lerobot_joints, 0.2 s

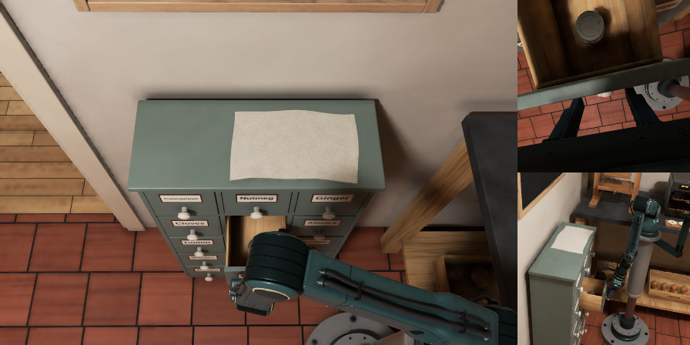R joints -32 62 119 15 -4 78, 357 139 687, 18 -18 -97, -71 -71 0, 60. Camera 206 302 1792, 29 -31 -91, -71 -70 1
{"j1.pos": -32.0, "j2.pos": 61.6, "j3.pos": 118.8, "j4.pos": 14.7, "j5.pos": -3.8, "j6.pos": 77.6, "grip.pos": 55}

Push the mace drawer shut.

{"j1.pos": -29.9, "j2.pos": 62.9, "j3.pos": 117.4, "j4.pos": 15.1, "j5.pos": -4.3, "j6.pos": 75.5, "grip.pos": 55}
